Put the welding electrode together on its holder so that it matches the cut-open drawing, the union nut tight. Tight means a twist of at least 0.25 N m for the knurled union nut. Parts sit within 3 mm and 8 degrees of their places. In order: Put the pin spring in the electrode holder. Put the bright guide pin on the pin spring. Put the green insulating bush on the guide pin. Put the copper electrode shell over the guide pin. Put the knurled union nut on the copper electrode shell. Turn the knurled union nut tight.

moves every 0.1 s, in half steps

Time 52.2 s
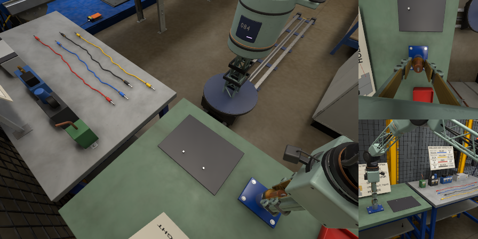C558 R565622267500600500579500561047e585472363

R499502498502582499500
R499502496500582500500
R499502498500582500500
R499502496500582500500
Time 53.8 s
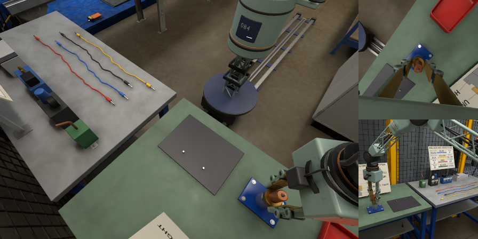C558 R566622267501600500477500403047e585472363

R497500499501582502500
R497500499500582500500
R497502499500582500500
R497502499500582500500
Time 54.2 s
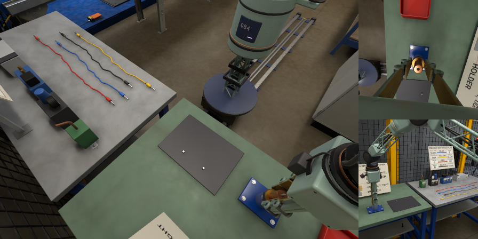C558 R566622267500600500426500433047e585472363

R497502499500582500500
R497502499500582500500
R498502501500578500500
R498500501500548500500
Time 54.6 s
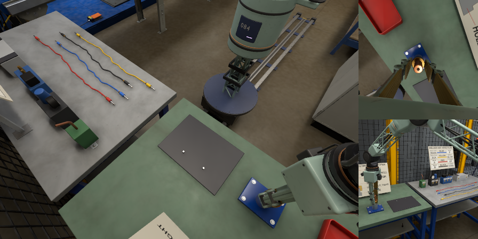C558 R566622267500600500401500487047e585472363

R498500501502518499500
hold
hold
R498502501500498500510
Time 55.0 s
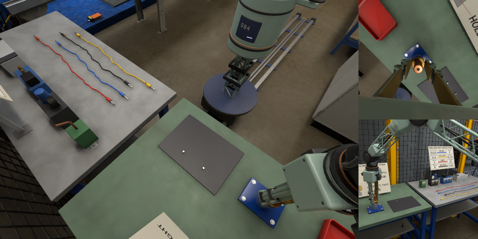C558 R566622267500600501400500495047e585472362

R498502501500498500508
hold
hold
R502500499500494500500
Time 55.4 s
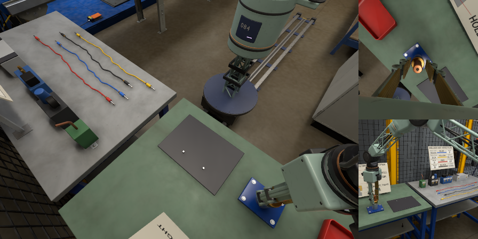C558 R565622267500600501400500494055e585472362

R500500500500466500500
R500500500500434500500
R500500500499418498500
R500500500499416498500
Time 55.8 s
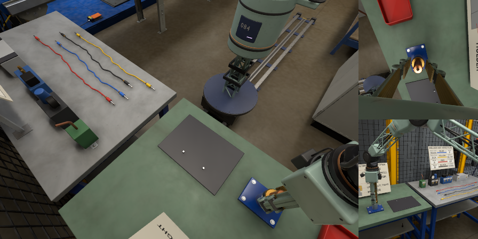C558 R565622267500600501410500456055e585472362

R500500500500418500500
R500500500500418500500
R500500500499418498500
R500500500499418498500
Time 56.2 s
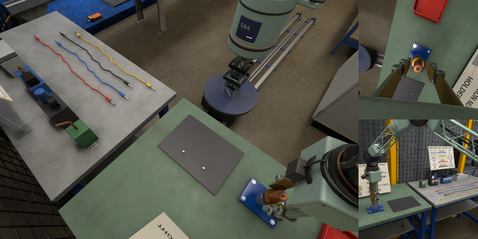C558 R565622267501600501459501409055e585472362

R500500500500418500500
R500500500500418500500
R500500500500418500500
R500500500499418498500
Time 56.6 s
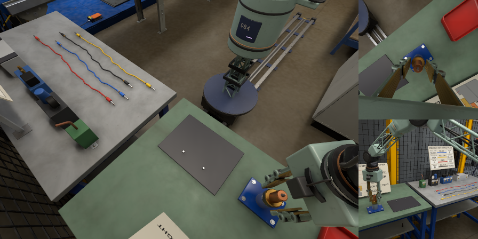C558 R565622267500600501519501402055e585472362

R500500500499418498500
R498500501500418500500
R500500500500416500500
R502500499500418500500
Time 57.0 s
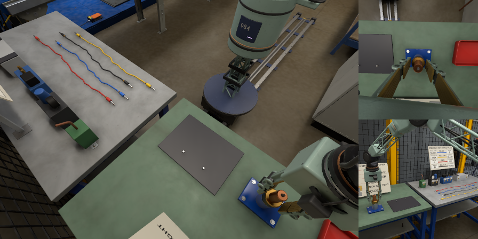C558 R565622267500600501572500431055e585472362

R500500500500418500500
R500500500500418500500
R500500500499418498500
R500500500499418498500
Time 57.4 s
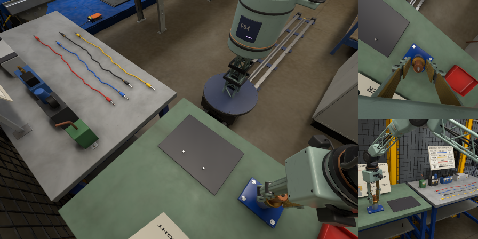C558 R565622267500600501599500485055e585472362

R500500500500418500500
R500500500500418500500
R500500500500418500500
R498500501500418500500
